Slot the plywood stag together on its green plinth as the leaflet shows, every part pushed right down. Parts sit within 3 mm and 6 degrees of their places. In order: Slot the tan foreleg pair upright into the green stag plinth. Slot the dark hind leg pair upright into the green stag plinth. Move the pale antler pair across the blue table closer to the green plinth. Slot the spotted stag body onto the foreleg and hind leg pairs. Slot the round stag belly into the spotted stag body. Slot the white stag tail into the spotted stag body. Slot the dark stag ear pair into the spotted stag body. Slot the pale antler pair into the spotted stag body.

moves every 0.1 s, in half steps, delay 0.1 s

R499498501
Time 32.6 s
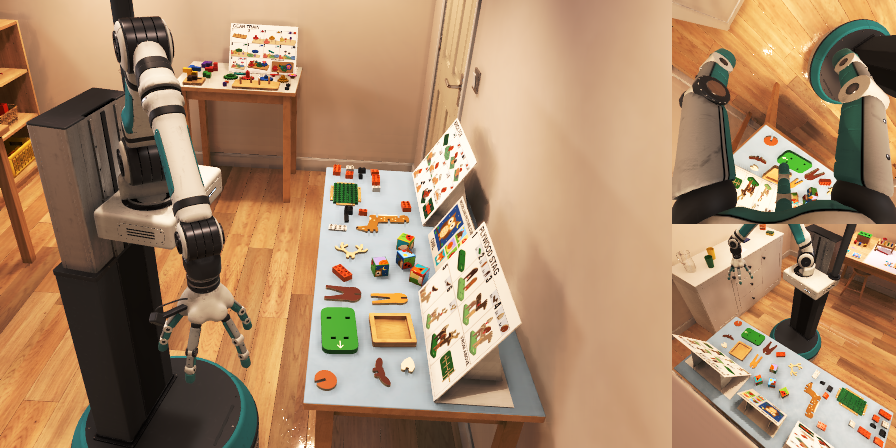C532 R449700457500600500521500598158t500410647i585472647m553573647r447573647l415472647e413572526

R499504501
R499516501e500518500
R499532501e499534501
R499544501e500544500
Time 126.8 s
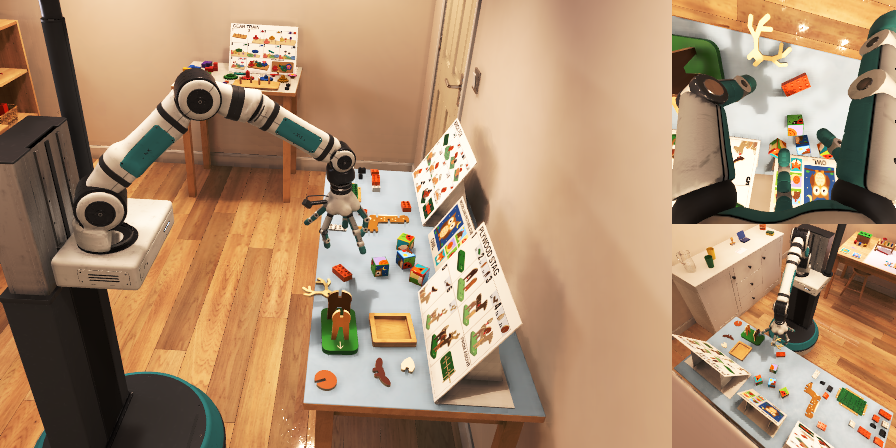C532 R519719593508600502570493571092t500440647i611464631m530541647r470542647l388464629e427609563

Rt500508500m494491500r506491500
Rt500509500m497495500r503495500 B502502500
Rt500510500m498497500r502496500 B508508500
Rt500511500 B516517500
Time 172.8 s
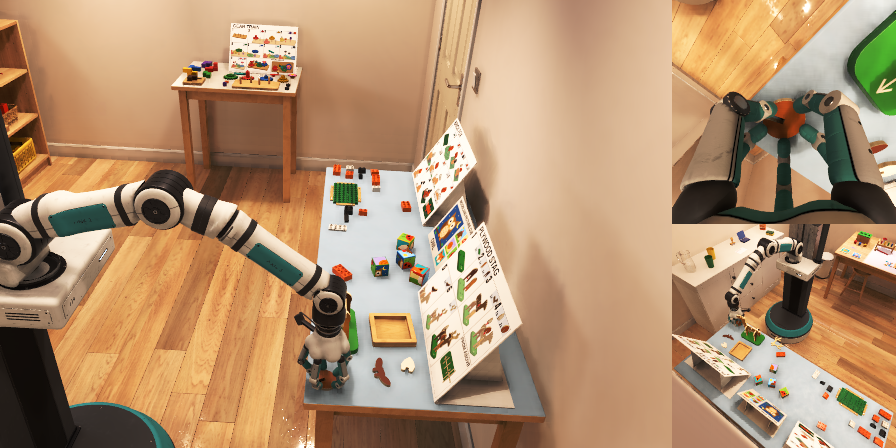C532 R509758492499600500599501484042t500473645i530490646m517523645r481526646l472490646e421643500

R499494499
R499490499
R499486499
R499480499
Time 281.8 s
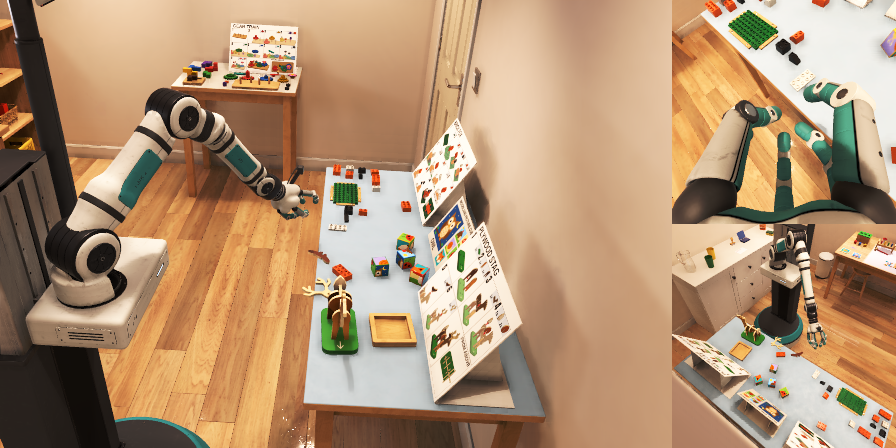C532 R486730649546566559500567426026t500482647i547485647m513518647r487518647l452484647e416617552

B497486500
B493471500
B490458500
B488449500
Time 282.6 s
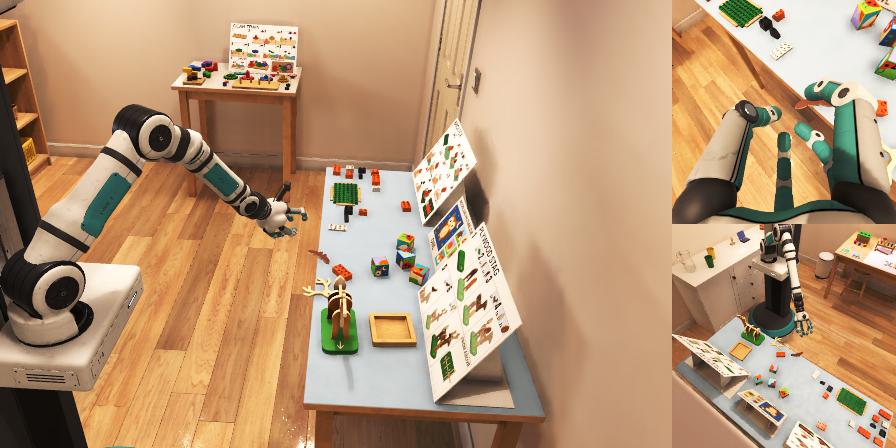C532 R477730618547565560500567426026t500482647i548484647m513518647r487518647l452484647e408616523

B495481500
hold
hold
hold
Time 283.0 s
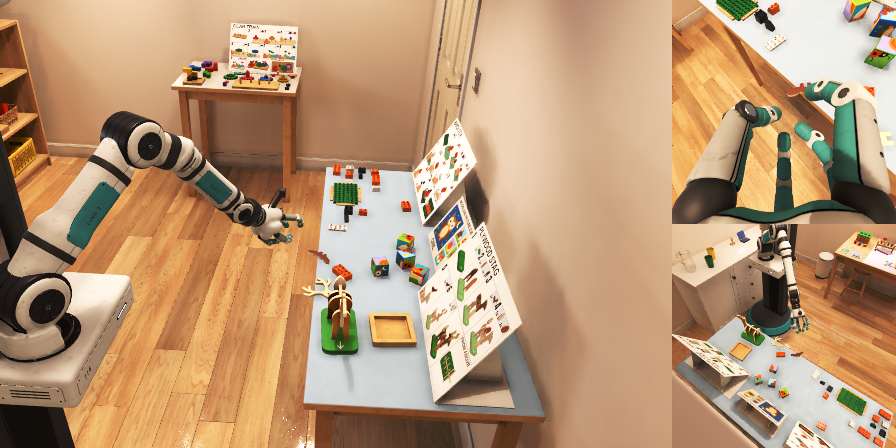C532 R475731612546566559500567426026t500482647i548484647m513518647r487518647l452484647e406617514

hold
hold
hold
hold
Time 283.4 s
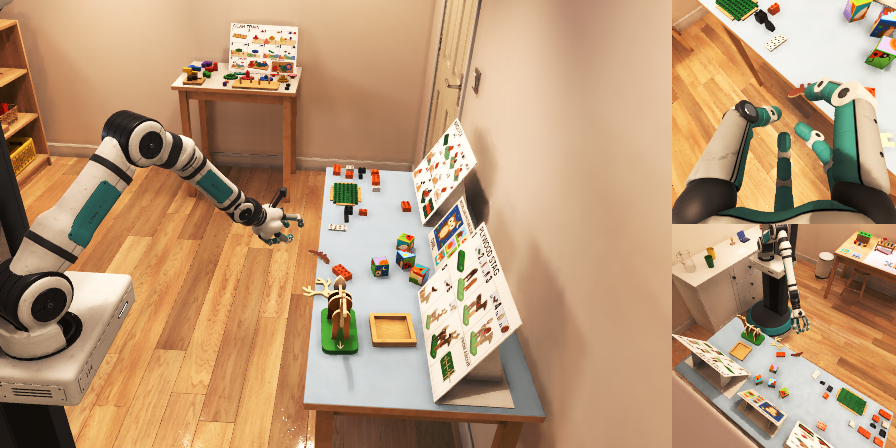C532 R476730611547566559500567426026t500482647i548484647m513518647r487518647l452484647e406617514

hold
R504508513510506499500
R509520530521514496500
R513536543530522493500
R515544544537528492500
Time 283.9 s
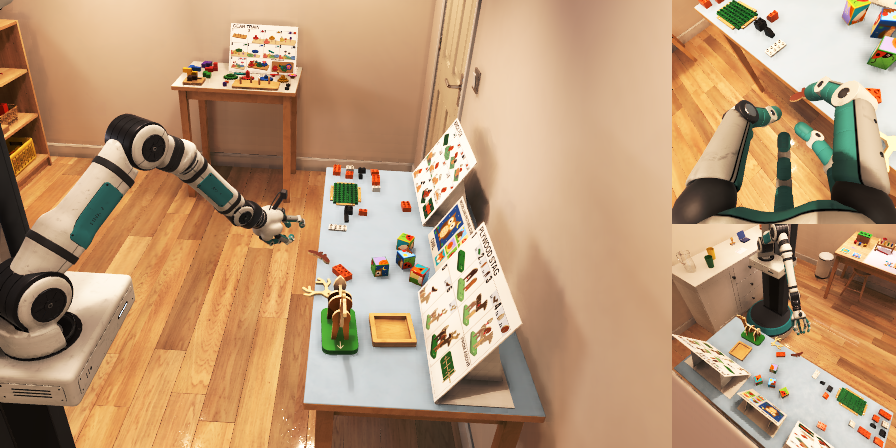C532 R477732615550561562497572431026t500482647i548484647m513518647r487518647l452484647e406620517

R513550537543532489500
R512552530546532487500
R505556517547532485500
R501556501546532484500
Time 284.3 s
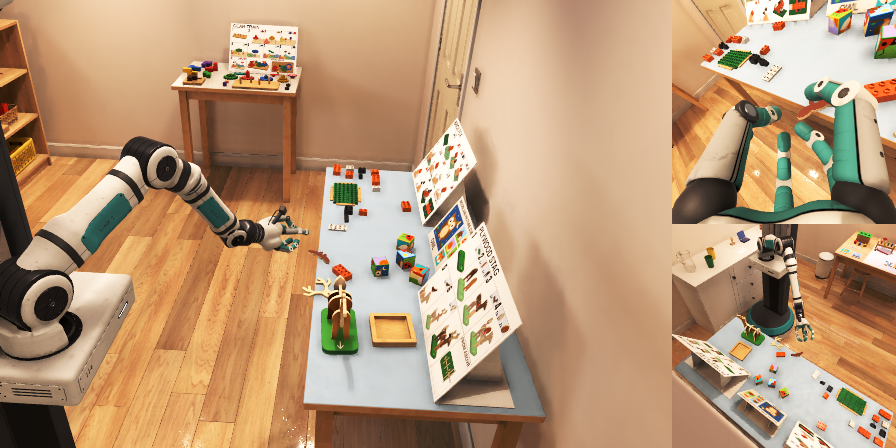C532 R481743624568538563490590457026t500482647i548484647m513518647r487518647l452484647e407639528

R497552489543528484500
R493548481537522484500
R496540482530518485500
R499532484523514489500
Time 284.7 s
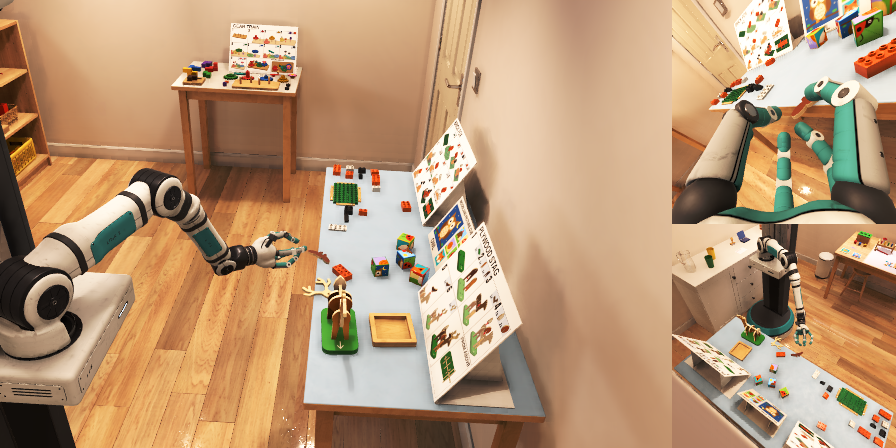C532 R482754623583511555495599489026t500482647i548484647m513518647r487518647l452484647e405662536

R503522492513508493500
R507512496
R507504499501500499500
R501500499501500499500
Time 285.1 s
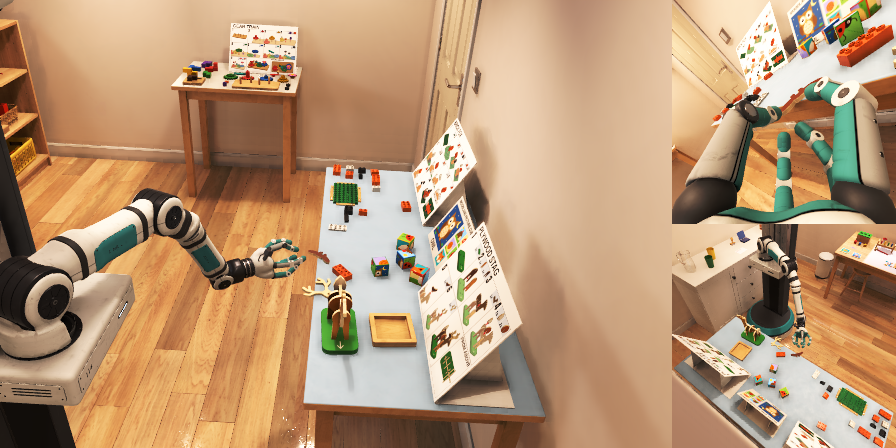C532 R483759621587500550500600500026t500482647i548484647m513518647r487518647l452484647e404674537

hold
hold
hold
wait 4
R520504512
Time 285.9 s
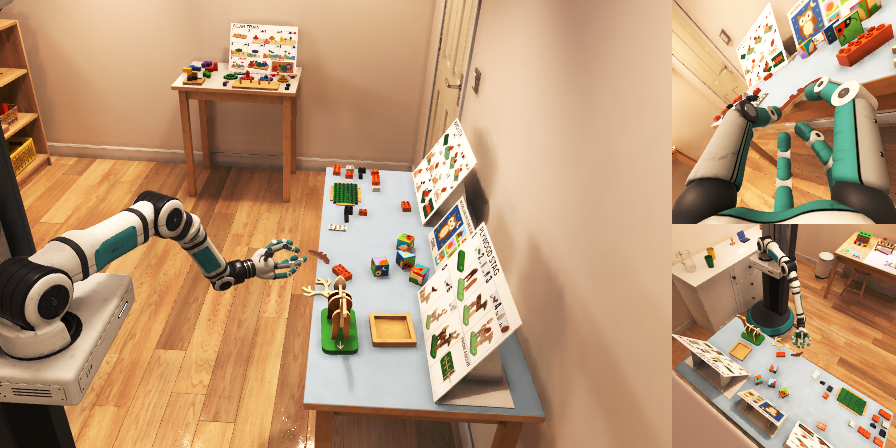C532 R483760621587500550500600500026t500482647i548484647m513518647r487518647l452484647e404675537

R539510523
R545506526
R538498525
R528498517
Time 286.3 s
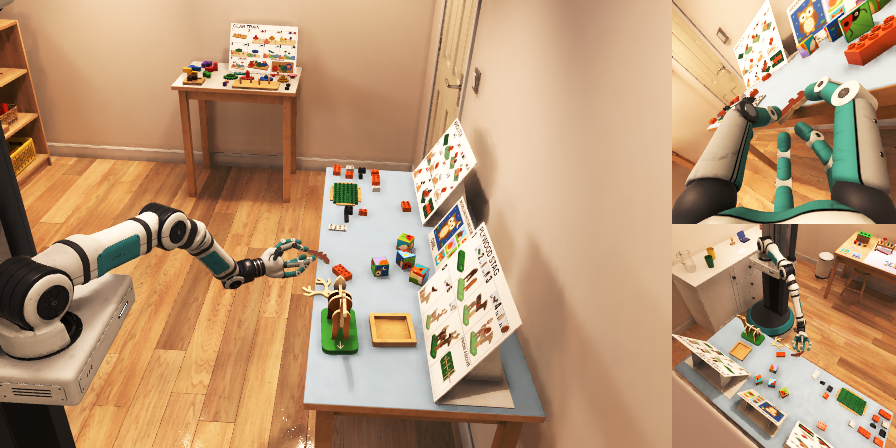C532 R492761627587499550500600501026t500482647i548484647m513518647r487518647l452484647e407684535

R517500509
R508498503
hold
hold
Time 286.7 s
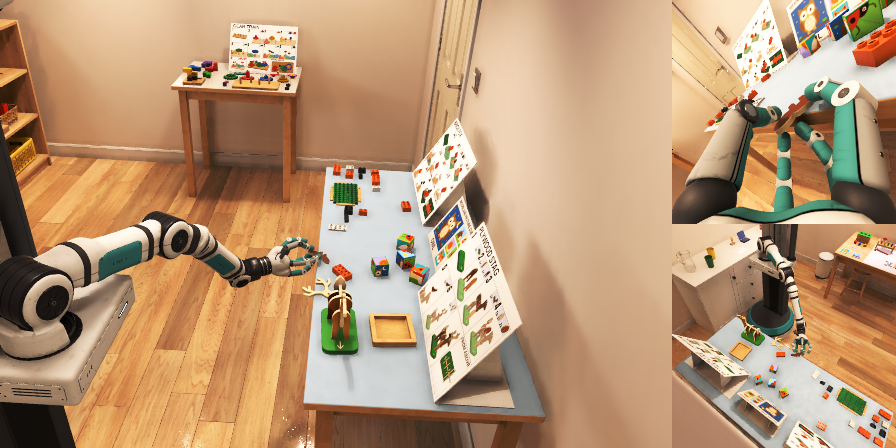C532 R495762628587500550500600500026t500482647i548484647m513518647r487518647l452484647e407687534

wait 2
Rt500509500m496495500r504494500
Rt500510500
Rt500510499m496495500r504494500
Rm496494500r504494500
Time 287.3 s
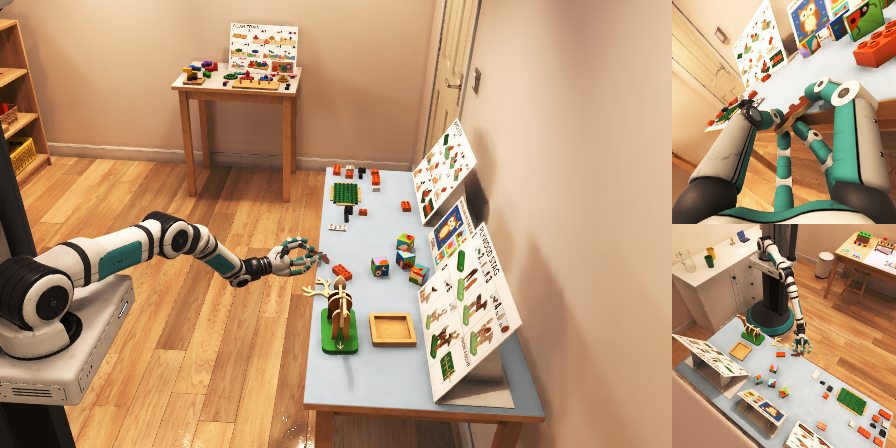C532 R495762628587500550500600500016t500488647i548484647m511515647r489514647l452484647e407687534

Rt500504498m496494499r504494499
Rt500506497m496494499r504494499
Rt500509495m496494499r504494499
Rt500511494
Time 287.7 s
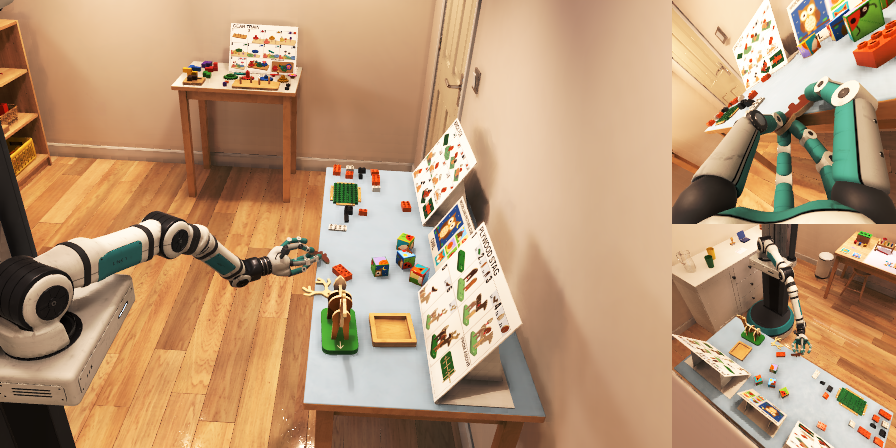C532 R495762628587500550500600500008t500491647i548484647m508511648r492511648l452484647e407687534

Rt500512493m496493498r505492497
Rt500513492m496490496r505490495
hold
hold
